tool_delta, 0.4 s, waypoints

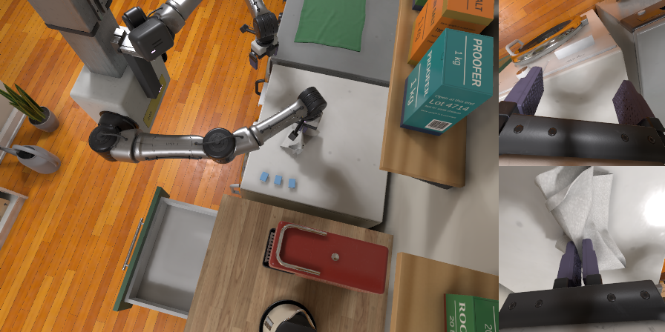R 200 1068 537, 0 100 0, -92 0 38, 6. L 54 1064 845, 0 100 0, 76 0 65, 94. Base. Camera 2036, 0 94 33, 100 0 0

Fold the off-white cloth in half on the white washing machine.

R499497485501501507499 L500500500 B500500500
